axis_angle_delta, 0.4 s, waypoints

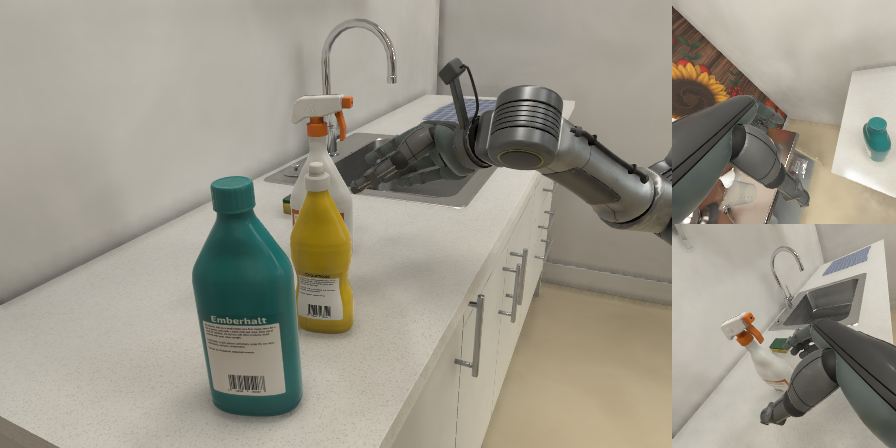R 510 -523 1079, 75 -45 -49, -51 -86 -1, 106, tips 18 -6 148, 25 118 149, 5 117 149, -15 118 144, -33 118 125. L 702 -102 1345, 0 0 -100, -100 0 0, 114, tips 18 13 147, 25 -124 148, 5 -124 149, -15 -125 145, -33 -123 122. Camera 765 168 1308, -26 -88 -39, -96 29 -4

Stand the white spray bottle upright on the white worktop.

right position: 1.3 -5.5 -4.1; rotation: -0.55 -0.39 -0.74 3.7; gripper: 10.3; thumb: 0.0 0.1 0.0; index: 0.0 -0.2 0.0; middle: 0.0 0.0 0.0; ring: 0.0 -0.2 0.0; little: 0.0 -0.1 0.1
left position: 0.0 0.0 0.0
